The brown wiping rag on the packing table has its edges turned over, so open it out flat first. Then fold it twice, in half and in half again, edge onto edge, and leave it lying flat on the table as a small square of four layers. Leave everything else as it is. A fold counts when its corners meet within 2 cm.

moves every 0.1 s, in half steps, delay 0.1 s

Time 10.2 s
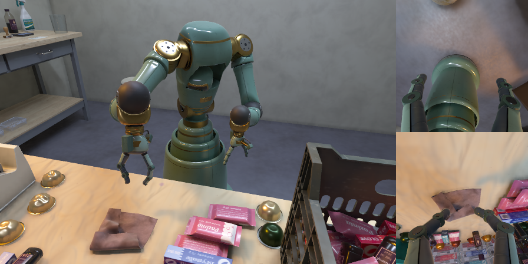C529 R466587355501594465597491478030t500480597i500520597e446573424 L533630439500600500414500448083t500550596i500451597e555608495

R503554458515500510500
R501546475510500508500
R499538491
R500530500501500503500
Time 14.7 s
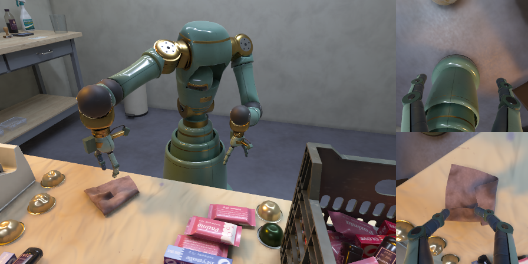C529 R447591369500600500576500435030t500480596i500521597e432565429 L533630439500600500414500448083t500550596i500451597e555608495

R500496504498502499500
hold
R501498503500500500500
hold
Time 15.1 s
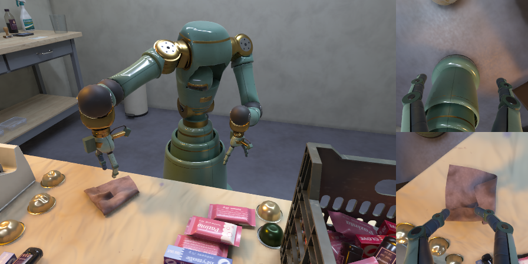C529 R447591369500600500574500433030t500480596i500521597e432565429 L533630439500600500414500448083t500550596i500451597e555608495

hold
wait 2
R499498504
R499498502
hold
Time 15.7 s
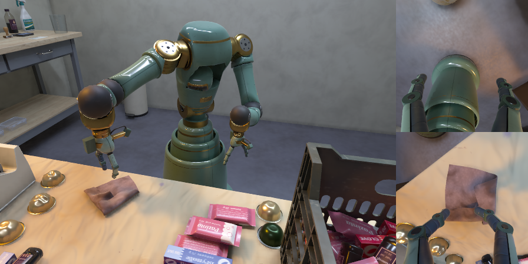C529 R447591369500600500574500433030t500480596i500521597e433565429 L533630439500600500414500448083t500550596i500451597e555608495

hold
hold
R503516499490496498500t500505500i500494499
R504536495484494496500
R501542496486494497500t500505500i500494499
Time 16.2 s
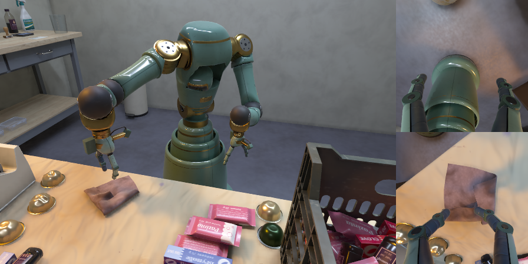C529 R447592369500600497575498434028t500481596i500520597e432566429 L533630439500600500414500448083t500550596i500451597e555608495

R501538498t500501500i500498500
R501530503t500509497i500486495
R501524503t500502500i500498500
R500516504t500509497i500488495
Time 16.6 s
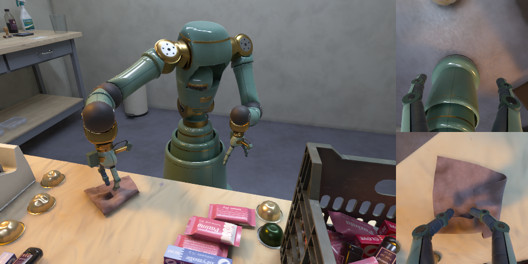C529 R447601368502600491577493436016t500486596i500513596e430569432 L533630439500600500414500448083t500550596i500451597e555608495

R500510504t500497501i500505502
Rt500497501
R501500503t500495502
Rt500495502
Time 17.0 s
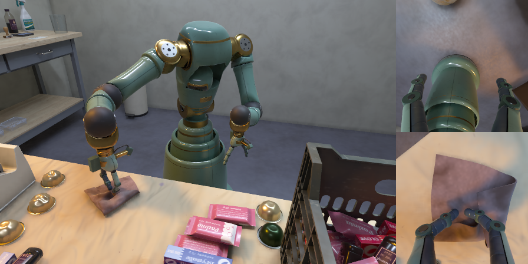C529 R447603368502600491577493436008t500491594i500510595e430570432 L533630439500600500414500448083t500550596i500451597e555608495

Rt500495503
Rt500494503
R499504502t500493503
R499506502
Rt500492503
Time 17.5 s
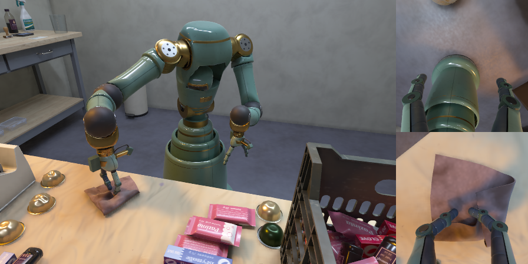C529 R448603368502600491577493436012t500490595i500513596e430570432 L533630439500600500414500448083t500550596i500451597e555608495

Rt500491503
hold
Rt500490503
R501506503t500483502i500506500
R508508497500500504500t500468500i500518500
R515506489502500507500t500452495i500529500
R518506486502500507500t500446489i500532500
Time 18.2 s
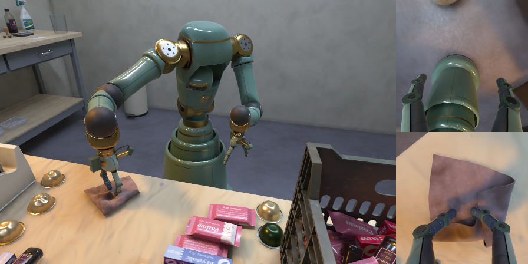C529 R448603367501600491577494436022t500485595i500518597e431570431 L533630439500600500414500448083t500550596i500451597e555608495

R520510486
R520506488502500501500
R519504490t500508506i500507499
R516502491501500503500t500516511i500503499
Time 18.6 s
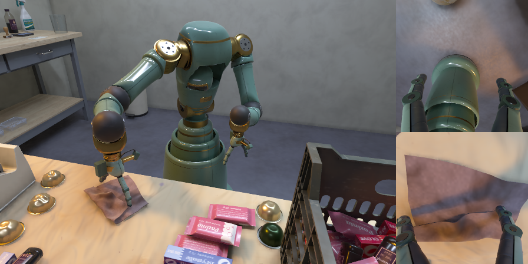C529 R452604364498600492577497436083t500433585i500549597e437570428 L533630439500600500414500448083t500550596i500451597e555608495

R513500494t500516510
R507496498i500497501
R506494500t500509503i500497500
R513494494t500507502i500498499
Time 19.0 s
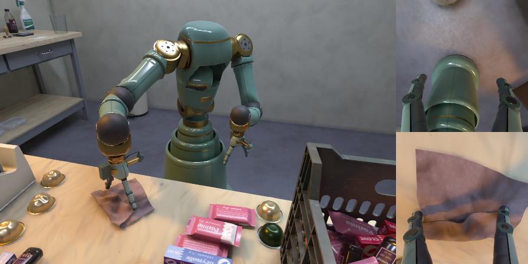C529 R454604362497600493577498436083t500446595i500551597e441570426 L533630439500600500414500448083t500550596i500451597e555608495

R520496486t500506502
R525498484i500500497
R525498484t500501501
R524496483i500501500
